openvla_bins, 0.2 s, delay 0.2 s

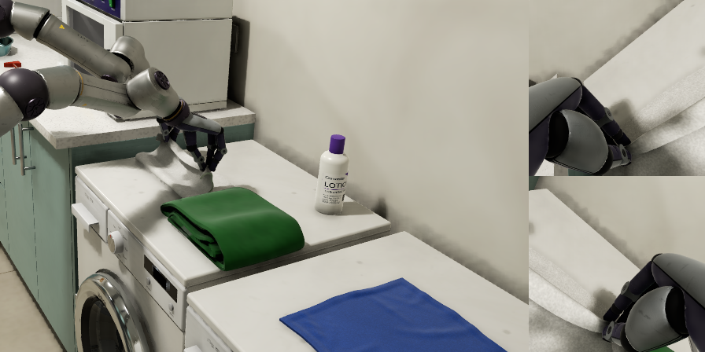R -139 -29 1570, 8 91 40, 84 -28 47, 0, tips 17 43 137, 23 60 139, 5 58 139, -12 53 133. L -249 -105 1729, -10 91 39, -83 15 -54, 0, tips 17 -43 138, 23 -59 139, 5 -58 138, -12 -52 134. Camera 684, 9 -91 -39

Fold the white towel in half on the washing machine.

135 137 138 132 131 122 0 128 128 128 128 128 128 128 128 128 128 128 128 134 137 138 128 128 128 0 128 128 128 128 128 128 128 128 128 128 128 128
